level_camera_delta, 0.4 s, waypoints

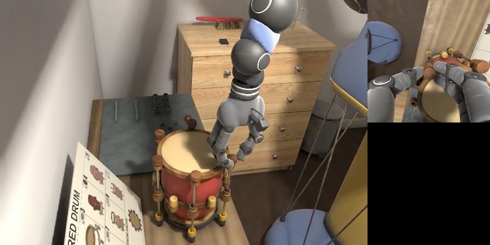R 138 503 568, 0 100 -1, -93 -1 -36, 19, tips 0 -22 177, 15 19 178, -15 21 178. Base. Camera 782, 2 58 81, 100 -3 0

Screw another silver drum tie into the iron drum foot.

R501501499500521500482t500512495i500494497m500491497
